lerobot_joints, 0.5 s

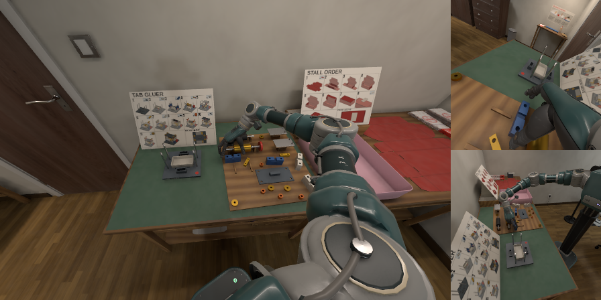R joints 70 60 -84 65 127 -74 -68, 525 -320 69, -26 11 -96, 38 93 0, 94, tips 15 -8 124, 24 102 126, 6 101 125, -10 40 66, -22 39 59. Torso joints 698. Base. Head -30 47. Camera 122 -45 619, 59 -34 -73, -50 -86 0
{"j1.pos": 70.3, "j2.pos": 59.8, "j3.pos": -84.4, "j4.pos": 65.2, "j5.pos": 127.1, "j6.pos": -74.2, "j7.pos": -68.0, "grip.pos": 98, "thumb_x.pos": 15.0, "thumb_y.pos": -7.9, "thumb_z.pos": 124.3, "index_x.pos": 23.8, "index_y.pos": 101.7, "index_z.pos": 125.7, "middle_x.pos": 6.2, "middle_y.pos": 100.8, "middle_z.pos": 125.0, "ring_x.pos": -9.7, "ring_y.pos": 39.9, "ring_z.pos": 66.0, "little_x.pos": -21.6, "little_y.pos": 39.4, "little_z.pos": 59.3, "t1.pos": 698.3, "forward.pos": 0.0, "left.pos": 0.0, "turn_left.pos": 0.0, "pan.pos": -30.2, "tilt.pos": 47.0}

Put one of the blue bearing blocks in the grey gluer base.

{"j1.pos": 67.3, "j2.pos": 58.2, "j3.pos": -84.0, "j4.pos": 62.7, "j5.pos": 127.2, "j6.pos": -72.7, "j7.pos": -70.6, "grip.pos": 98, "thumb_x.pos": 15.1, "thumb_y.pos": -8.2, "thumb_z.pos": 124.4, "index_x.pos": 23.9, "index_y.pos": 101.6, "index_z.pos": 125.7, "middle_x.pos": 6.2, "middle_y.pos": 101.0, "middle_z.pos": 125.0, "ring_x.pos": -9.8, "ring_y.pos": 40.6, "ring_z.pos": 65.5, "little_x.pos": -21.4, "little_y.pos": 39.4, "little_z.pos": 59.3, "t1.pos": 698.3, "forward.pos": 0.0, "left.pos": 0.0, "turn_left.pos": 0.0, "pan.pos": -30.2, "tilt.pos": 47.0}
